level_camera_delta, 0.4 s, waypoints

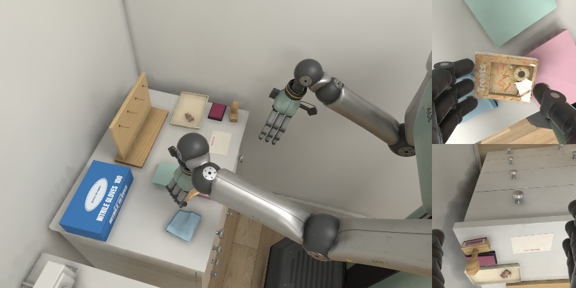R 218 807 683, -24 97 7, -26 0 -97, 126, tips 0 -75 145, 23 74 147, 0 74 147, -23 74 147. L -45 846 439, -5 100 5, 80 2 60, 63, tips 0 41 145, 23 -39 147, 0 -40 147, -23 -36 146. Camera 1714, 3 81 59, 100 -4 0

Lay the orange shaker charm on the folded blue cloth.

R500500500500500500500 L491503459500466500485t500495500i500503500m500504500r500500500
